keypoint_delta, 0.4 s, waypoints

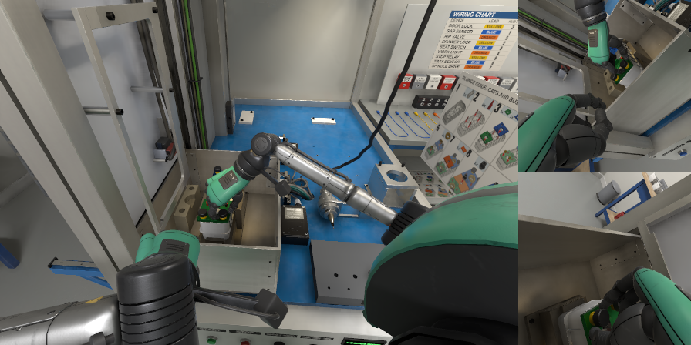R -86 458 436, -14 96 24, -84 1 -54, 14, tips 15 27 124, 16 65 125, 6 45 62, -10 42 56, -22 41 51. L -128 363 198, -35 93 7, 4 9 -100, 0, tips 33 -78 95, 29 -110 121, 5 -40 64, -10 -37 59, -22 -38 54. Base. Head -36 36. Camera 1436, 1 60 80, 100 -2 0

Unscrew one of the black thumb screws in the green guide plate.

R473495510556507450541506512t500500500i500501500m500500500r500500500l501500500 L499500500501501500501501500t500500500i501501500m500500500r500500501l500500500 B500500500
